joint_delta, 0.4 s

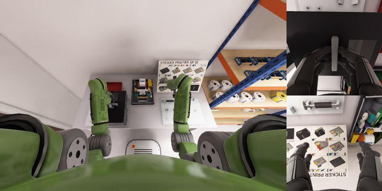R joints 2 -15 38 103 144 114 51, 543 -205 207, 55 0 -84, -1 100 0, 126, tips 18 -74 147, 18 74 147, -18 74 147, -18 -74 147. L joints 10 -34 71 72 127 139 -63, 413 254 129, 0 0 -100, 100 0 0, 9, tips 18 13 146, 18 -12 146, -18 -11 146, -18 14 146. Torso joints 834. Base. Head 0 60. Camera 100 1 814, 50 0 -87, 0 -100 0

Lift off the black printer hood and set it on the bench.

Ri500500500m500500500 L500500491505507491506491t500470483i500544466m500543468r500458471 B500500500
